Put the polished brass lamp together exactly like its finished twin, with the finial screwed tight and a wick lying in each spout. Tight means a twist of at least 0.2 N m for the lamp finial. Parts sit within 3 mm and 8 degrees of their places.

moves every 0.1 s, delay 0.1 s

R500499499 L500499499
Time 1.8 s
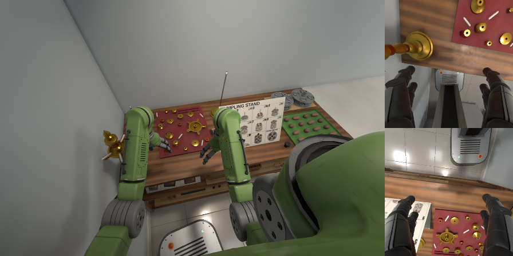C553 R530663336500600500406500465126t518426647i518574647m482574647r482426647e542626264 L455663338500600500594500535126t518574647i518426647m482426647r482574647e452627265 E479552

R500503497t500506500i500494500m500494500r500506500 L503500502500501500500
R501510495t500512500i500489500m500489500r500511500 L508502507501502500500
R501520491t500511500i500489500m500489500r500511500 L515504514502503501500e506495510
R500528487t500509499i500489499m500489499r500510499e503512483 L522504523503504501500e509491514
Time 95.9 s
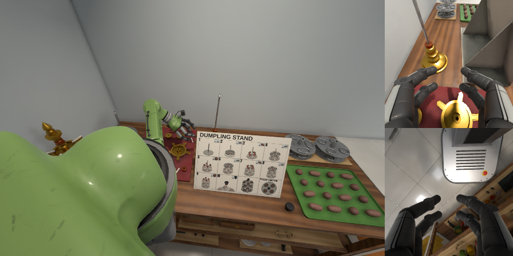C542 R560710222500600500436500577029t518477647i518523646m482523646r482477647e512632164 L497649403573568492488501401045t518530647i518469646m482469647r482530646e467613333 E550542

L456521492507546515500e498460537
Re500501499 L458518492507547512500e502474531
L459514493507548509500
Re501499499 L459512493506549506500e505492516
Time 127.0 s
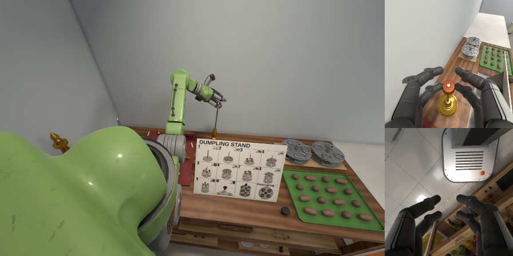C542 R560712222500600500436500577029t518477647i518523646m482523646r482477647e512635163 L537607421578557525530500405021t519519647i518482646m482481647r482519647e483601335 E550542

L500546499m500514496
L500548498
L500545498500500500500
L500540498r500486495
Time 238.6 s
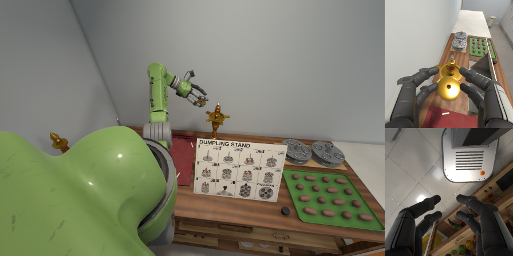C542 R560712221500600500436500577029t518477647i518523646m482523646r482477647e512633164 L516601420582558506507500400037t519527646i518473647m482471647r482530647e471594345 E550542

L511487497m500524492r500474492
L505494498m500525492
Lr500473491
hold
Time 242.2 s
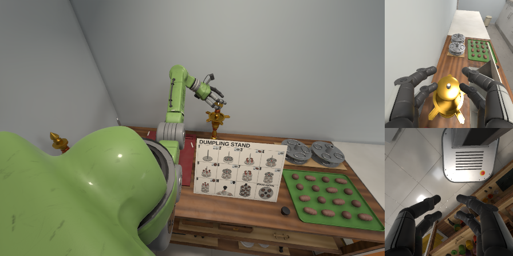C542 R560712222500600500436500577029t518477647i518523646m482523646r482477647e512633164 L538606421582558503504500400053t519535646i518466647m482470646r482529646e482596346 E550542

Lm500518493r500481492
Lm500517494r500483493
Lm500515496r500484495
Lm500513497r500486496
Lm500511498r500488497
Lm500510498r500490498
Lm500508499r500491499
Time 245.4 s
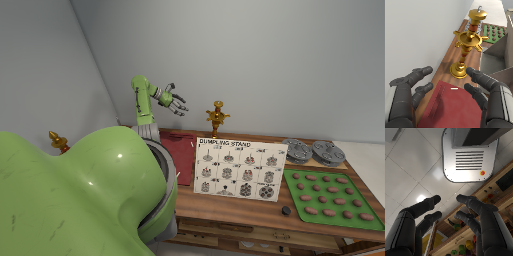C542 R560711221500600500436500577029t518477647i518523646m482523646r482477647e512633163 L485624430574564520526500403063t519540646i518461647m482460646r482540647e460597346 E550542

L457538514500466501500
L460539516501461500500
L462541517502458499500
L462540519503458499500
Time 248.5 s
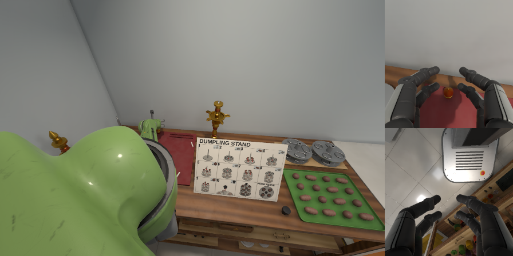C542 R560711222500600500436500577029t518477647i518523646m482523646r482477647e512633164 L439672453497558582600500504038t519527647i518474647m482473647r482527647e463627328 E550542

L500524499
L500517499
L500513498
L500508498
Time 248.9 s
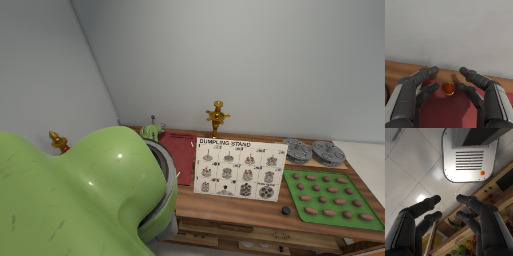C542 R560711221500600500436500577029t518477647i518523646m482523646r482477647e512633163 L439682453497557582600500504039t519528647i518473647m482473647r482527647e462627330 E550542

hold
hold
L501499499
hold
hold
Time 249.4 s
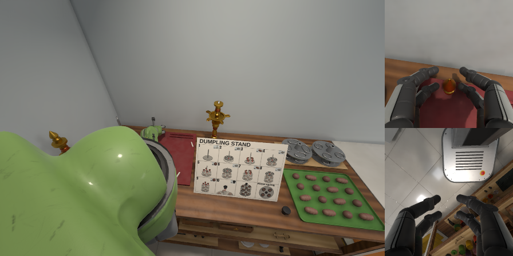C542 R560711221500600500436500577029t518477647i518523646m482523646r482477647e512633163 L439684453497557582600500504039t519528647i518473647m482473647r482527647e462627331 E550542

L500499499t500497500i500503500m500503500r500496500
Lt500494500i500506500m500505500r500494500
Lm500505500r500494500
Lt500495500i500506500m500505500r500494500
Lt500495500i500506500m500505500r500494500
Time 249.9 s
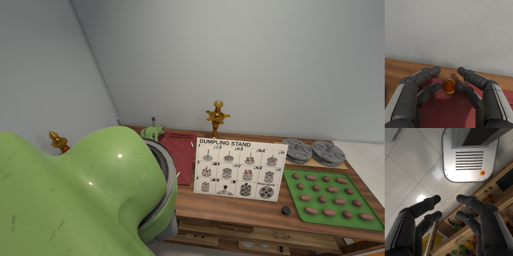C542 R560711221500600500436500577029t518477647i518523646m482523646r482477647e512633163 L439684453497557582600500504029t519523647i518477647m482477647r482522647e462627331 E550542

Lt500495500i500506500m500505500r500494500
Lt500495500i500506500m500505500r500499499
Lt500495500i500506500m500501500
Lt500495500i500506500
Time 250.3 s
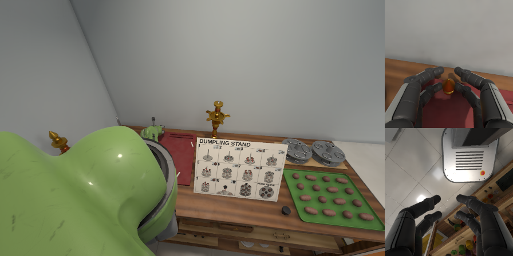C542 R560711221500600500436500577029t518477647i518523646m482523646r482477647e512633163 L439684453497557582600500504017t519517647i518484647m482481647r482519648e462627331 E550542

Lt500495500i500506500
Lt500495500i500506500
Lt500495500i500506500
Lt500495500i500506500
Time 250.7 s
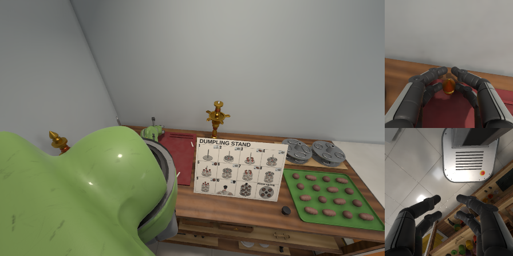C542 R560711221500600500436500577029t518477647i518523646m482523646r482477647e512633163 L439684453497557582600500504004t519510647i518490647m482481647r482520647e462627331 E550542

Lt500499500i500502499m500503499r500498500
Lt500497498i500506496m500508497r500493498
Lt500493496i500512493m500514495r500487496
Lt500489494i500516491m500518493r500483493
Lt500490495r500484494
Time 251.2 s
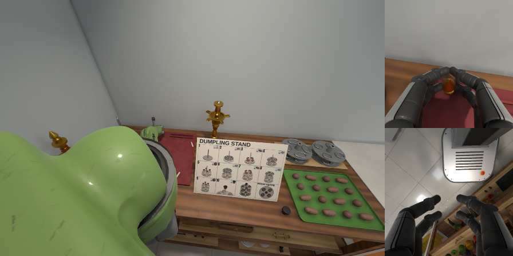C542 R560711221500600500436500577029t518477647i518523646m482523646r482477647e512633163 L439684453497557582600500504000t519507646i518495646m482483646r482518646e462627331 E550542

hold
Li500514493
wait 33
L501500499500500499500
L501498499
L501497499r500487495
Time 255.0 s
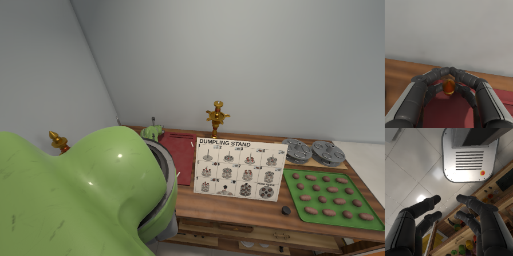C542 R560711222500600500436500577029t518477647i518523646m482523646r482477647e512633164 L439684453497557582600500504000t519506646i518495645m482485645r482515645e462627331 E550542

L500494499
L500488499
L501481499
L505476493500504500500
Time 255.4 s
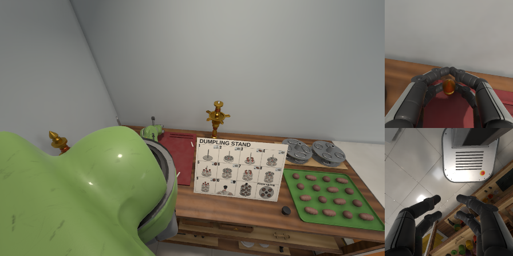C542 R560711221500600500436500577029t518477647i518523646m482523646r482477647e512633163 L439682453497558582600499504000t519506646i518495645m482485645r482515645e462627330 E550542

L510472487499509500500
L518471476498514500500
L526473467498517500500
L532480459499514500500
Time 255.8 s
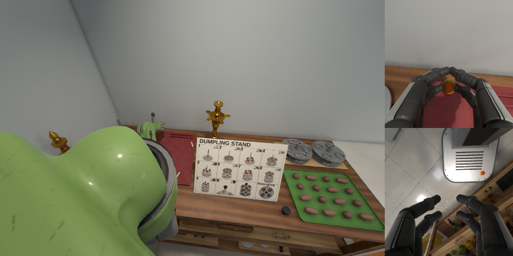C542 R560711221500600500436500577029t518477647i518523646m482523646r482477647e512633163 L443672448506559581600500493000t519506646i518495645m482485645r482515645e463630324 E550542

L536487457501509500500
L538494456502507499500
L537497459503507499500
L532500464502508499500
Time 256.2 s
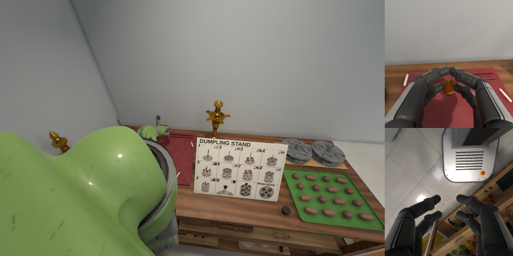C542 R560711222500600500436500577029t518477647i518523646m482523646r482477647e512633164 L458666431518559579598500478000t519506646i518495645m482485645r482515645e469637308 E550542

L527501470501508500500
L519501479500507500500
L513502486500506500500
L507500493500504499500
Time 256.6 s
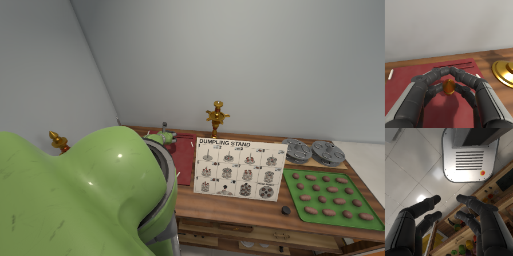C542 R560711222500600500436500577029t518477647i518523646m482523646r482477647e512633164 L469666418525557578595501469000t519506646i518495645m482485645r482515645e473641296 E550542

hold
hold
hold
hold
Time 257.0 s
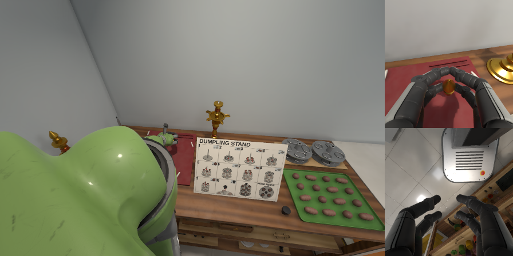C542 R560711222500600500436500577029t518477647i518523646m482523646r482477647e512633164 L471667416528557577594500466000t519506646i518495645m482485645r482515645e473641294 E550542

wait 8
L500506500497500502500
L501514501495500503500
L501523501496500502500
L500528500
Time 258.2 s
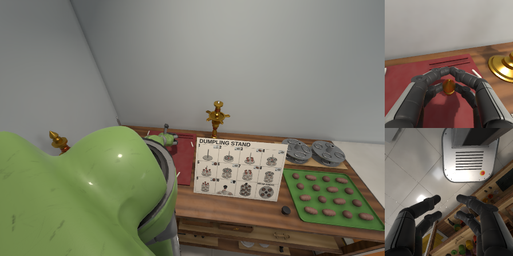C542 R560711222500600500436500577029t518477647i518523646m482523646r482477647e512633164 L471670417527561575594500465000t519506646i518495645m482485645r482515645e473641296 E550542

L500527499
L500522499
L500516499
L500512499
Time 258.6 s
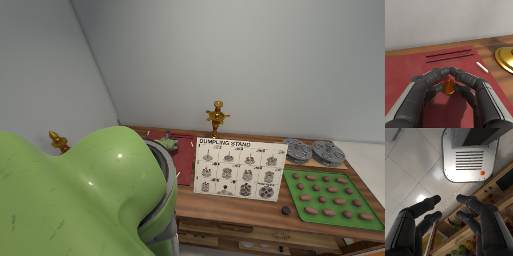C542 R560711222500600500436500577029t518477647i518523646m482523646r482477647e512633163 L471681417527562574594500465000t519506646i518495645m482485645r482515645e473642296 E550542

hold
hold
hold
hold
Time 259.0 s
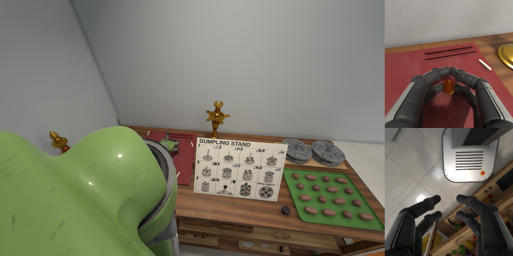C542 R560711222500600500436500577029t518477647i518523646m482523646r482477647e512633164 L471684417527562574594501466000t519506646i518495645m482486645r482515645e473642296 E550542

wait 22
Lt500493496i500512494m500512495r500488495
Lt500503499i500500498m500503498r500497498
Lt500516501i500484501m500492501r500507501
Lt500520501i500477501m500487501r500512501
Lm500487502r500513502
L500500499m500491501r500509501
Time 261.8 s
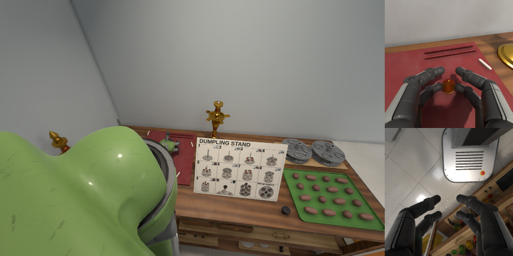C542 R560711222500600500436500577029t518477647i518523646m482523646r482477647e512633164 L471684417527562574594500466027t519523647i518480646m482477646r482523646e473643296 E550542

Lm500497500r500503500
hold
Lm500501500r500499500
hold
L501496500
L501490500
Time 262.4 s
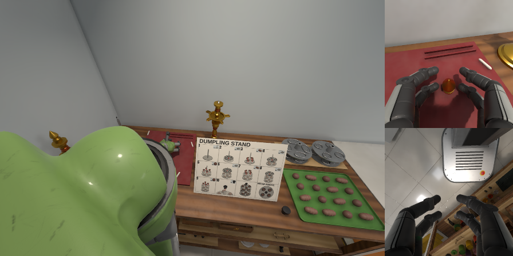C542 R560711222500600500436500577029t518477647i518523646m482523646r482477647e512633164 L471684417527562574594500466039t519527646i518473646m482472647r482528647e473643296 E550542

L501480500500501500500
L501470501500502500500
L502461503499506501500
L505456505496513502500
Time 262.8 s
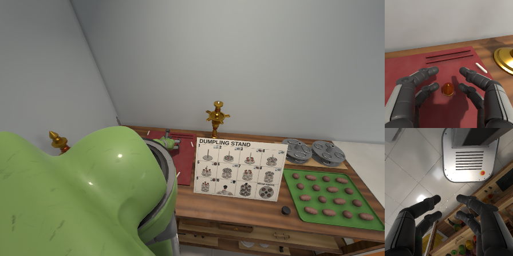C542 R560711222500600500436500577029t518477647i518523646m482523646r482477647e512633164 L471677417528562574593500464039t519527646i518473646m482473647r482528647e473641296 E550542

L509455503492519504500
L513461496486521507500
L515473487481522513500
L513490479475522520500
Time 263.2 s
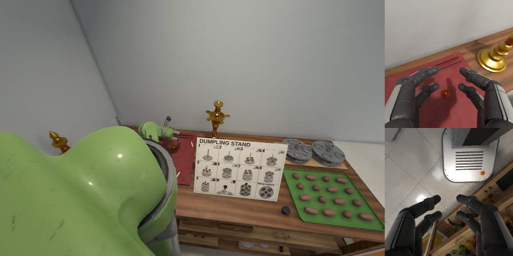C542 R560711222500600500436500577029t518477647i518523646m482523646r482477647e512633164 L475660417539571559583501444039t519527646i518472646m482473647r482528647e470633308 E550542

L507506480473523525500
L498519489475524528500
L491526500480525526500
L487526510486525522500
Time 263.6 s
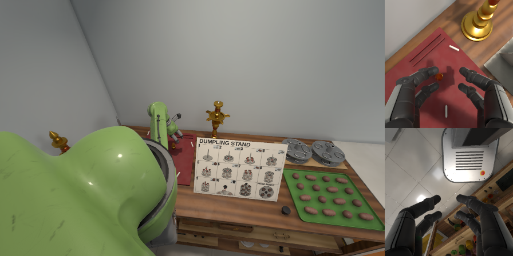C542 R560711222500600500436500577029t518477647i518523646m482523646r482477647e512633164 L477662410523595519560501420039t519527646i518472646m482473647r482528647e472621324 E550542

L487520514491521516500
L489513512496515510500
L493508507499510506500
L497503502500505503500
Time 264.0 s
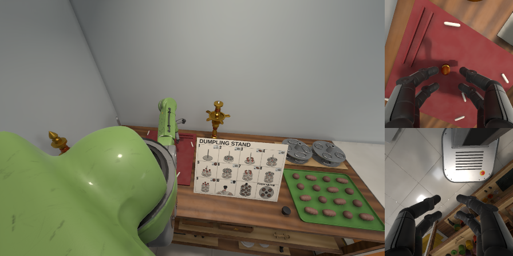C542 R560711221500600500436500577029t518477647i518523646m482523646r482477647e512633163 L471671413503600500534499406039t519527646i518472646m482473647r482528647e474615336 E550542

hold
hold
hold
L500508500t500498500i500501500m500502500r500498500
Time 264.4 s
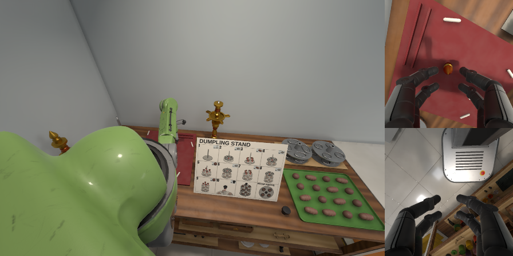C542 R560711222500600500436500577029t518477647i518523646m482523646r482477647e512633164 L470672415500600500530500404039t519527646i518472646m482473647r482528647e475615338 E550542

L499517501501500500500t500497500i500503500m500505499r500495499
L499522500t500491498i500513497m500514496r500486496
L500521500t500499500i500501500m500502500r500498500
L500517499i500499501m500497501r500503501
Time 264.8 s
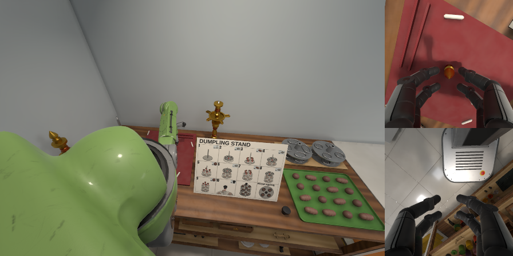C542 R560711221500600500436500577029t518477647i518523646m482523646r482477647e512633163 L470679415500600500530500404031t519524646i518476646m482478646r482522646e475616338 E550542

L500513498
L500507498
hold
hold
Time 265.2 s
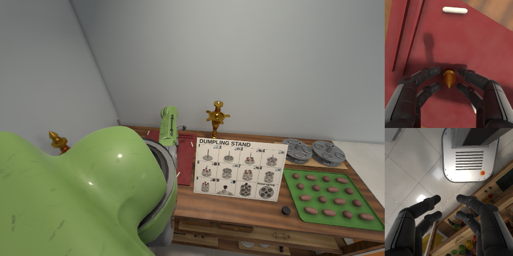C542 R560711221500600500436500577029t518477647i518523646m482523646r482477647e512633163 L470685415500600500530500404033t519524646i518476647m482476646r482524646e475618338 E550542

hold
Lt500496500i500505500m500505500r500495500
hold
Lt500496500i500505500m500505500
Lt500496500i500505500m500505500r500495500
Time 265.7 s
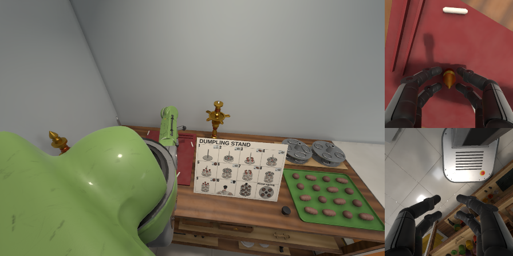C542 R560711221500600500436500577029t518477647i518523646m482523646r482477647e512633163 L470685415500600500530500404026t519521646i518479647m482479646r482521646e475618338 E550542

Lt500496500i500505500m500505500r500495500
Lt500496500i500505500m500505500r500495500
Lt500496500i500505500m500505500r500495500
Lt500496500i500505500m500505500r500495500
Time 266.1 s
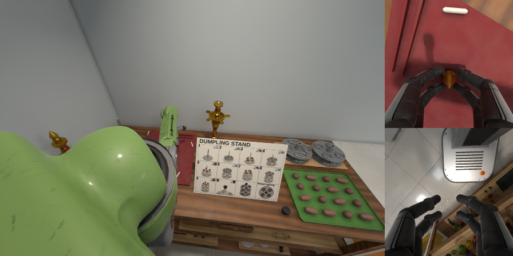C542 R560711221500600500436500577029t518477647i518523646m482523646r482477647e512633163 L470685415500600500530500404016t519516646i518485647m482485647r482516646e475618338 E550542

Lt500496500i500505500m500505500r500495500
Lt500496500i500505500m500505500r500495500
Lt500496500i500505500m500505500r500495500
Lt500496500i500505500m500505500r500495500
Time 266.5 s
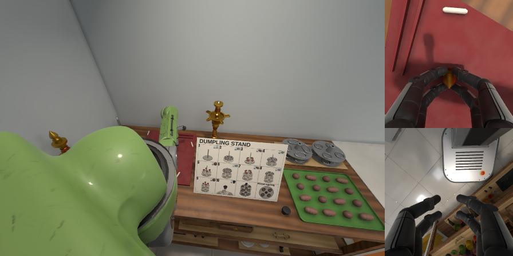C542 R560711221500600500436500577029t518477647i518523646m482523646r482477647e512633163 L470685415500600500530500404005t519511646i518490647m482490647r482511647e475618338 E550542

Lt500496500i500505500m500505500r500500499
Lt500496500i500501499r500501499
Lt500495500i500500499
Lt500489495i500518491m500517491r500481492
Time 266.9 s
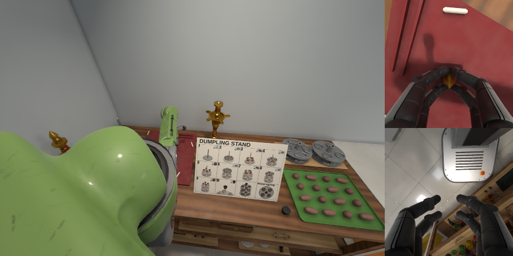C542 R560711221500600500436500577029t518477647i518523646m482523646r482477647e512633163 L470685415500600500530500404000t519508647i518493647m482494647r482510646e475618338 E550542

Lt500479487i500534479m500532479r500466481
Lt499472480i500543468m500540468r500458470
hold
Lr500461471
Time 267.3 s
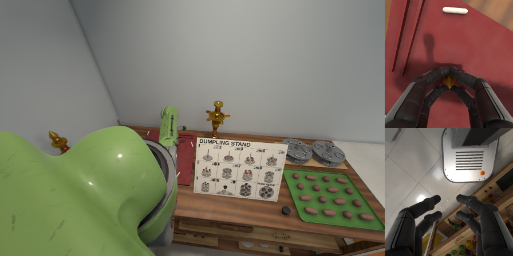C542 R560711221500600500436500577029t518477647i518523646m482523646r482477647e512633163 L470685415500600500530500404000t519505645i518495646m482496646r482505645e475618338 E550542

L500495499
L500488499
L500479499
L500470499
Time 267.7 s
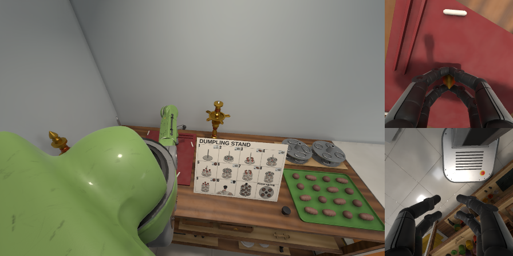C542 R560711221500600500436500577029t518477647i518523646m482523646r482477647e512633163 L470682415500600500530500404000t519505645i518495646m482496646r482505645e475617338 E550542

L500459499
L500450498
L499444498
L499441499
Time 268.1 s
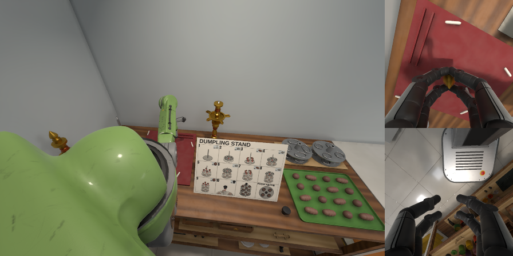C542 R560711221500600500436500577029t518477647i518523646m482523646r482477647e512633163 L470665415500600501530501404000t519505645i518495646m482496646r482505645e475613338 E550542

L499441499
L500442499499500499500
L500446499
L500454499
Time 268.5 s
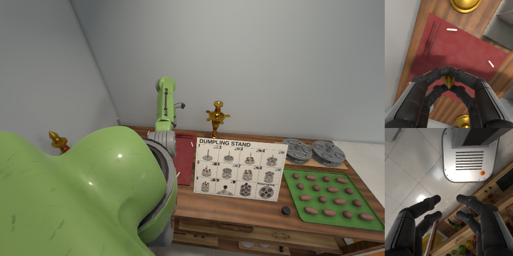C542 R560711221500600500436500577029t518477647i518523646m482523646r482477647e512633163 L470641415500600501529501404000t519505645i518495646m482496646r482505645e474600340 E550542

L500464499
L501474499
L501484499
L500492499499500501500
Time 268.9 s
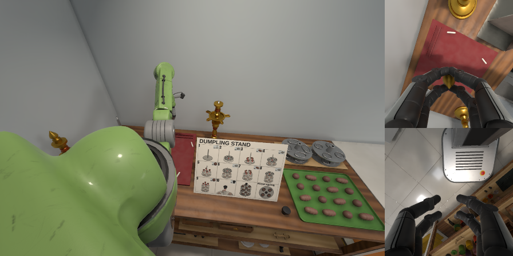C542 R560711221500600500436500577029t518477647i518523646m482523646r482477647e512633163 L470628415501600501530500404000t519505645i518495646m482496646r482505645e474588341 E550542

hold
hold
hold
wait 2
L500498497
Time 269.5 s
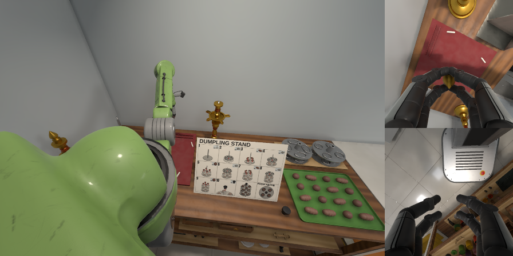C542 R560711221500600500436500577029t518477647i518523646m482523646r482477647e512633163 L470627415500600500530500404000t519505645i518495646m482496646r482505645e475587342 E550542

hold
hold
hold
R500498499 L500497499
R500491499e500491500 L500490499e499491500
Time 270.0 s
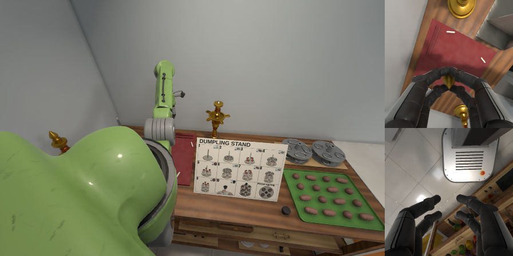C542 R560711221500600500436500577029t518477647i518523646m482523646r482477647e512633163 L470627415500600500530500404000t519505645i518495646m482496646r482505645e475587341 E550542

R500483499e500482500 L500481498e499483499
R500476499e500477500 L500474498e499476499
R500473498e500477499 L500472498e499474500
R500474499e500477499 L500472498e499475500
